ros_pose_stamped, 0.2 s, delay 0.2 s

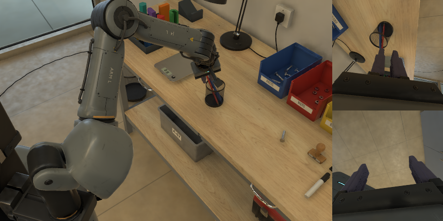R 318 -31 372, 1 7 -100, 69 -72 -4, 94. L 217 790 217, 0 46 -89, -86 -45 -23, 17. Base. Camera 382 -184 1046, -23 66 -71, 96 29 -4
right_pose: {position: {x: 0.3182, y: -0.0314, z: 0.3722}, orientation: {x: -0.927, y: -0.374, z: -0.017, w: 0.030}}
right_gripper: {position: 0.0940}
left_pose: {position: {x: 0.2167, y: 0.7899, z: 0.2170}, orientation: {x: -0.843, y: 0.484, z: 0.115, w: 0.205}}
left_gripper: {position: 0.0175}
base: {forward: 0.0000, left: 0.0000, turn_left: 0.000}

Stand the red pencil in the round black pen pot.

finished: true
